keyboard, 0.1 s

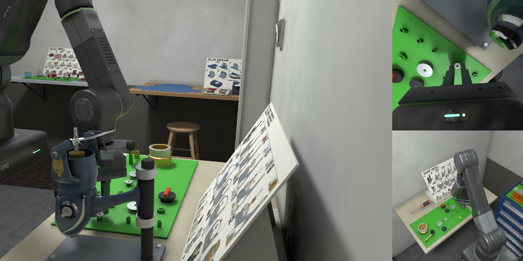R -194 350 646, 0 100 0, -84 0 -54, 15. Base. Camera 373, 1 25 97, 100 -5 0

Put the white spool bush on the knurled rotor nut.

> r4 x5
